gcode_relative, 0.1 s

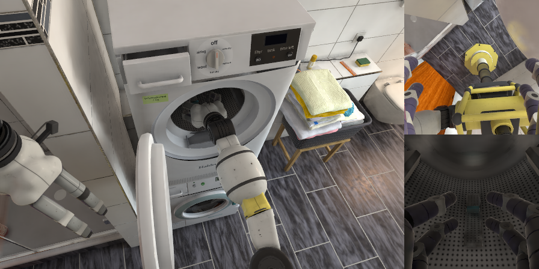R 1140 -49 1171, 72 49 -48, 55 -83 -2, 56, tips 29 -41 234, 29 40 235, -29 41 234, -29 -41 234. L 454 112 1477, 0 0 -100, -12 -99 0, 202, tips 29 117 235, 29 -117 234, -29 -117 234, -29 117 234. Camera 335 -281 2125, 55 13 -83, 31 -95 5

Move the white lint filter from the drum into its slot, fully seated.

T1 G91 G1 X1.6 Y0.7 Z0.0 A0.0 B0.0 C0.0 S56.3
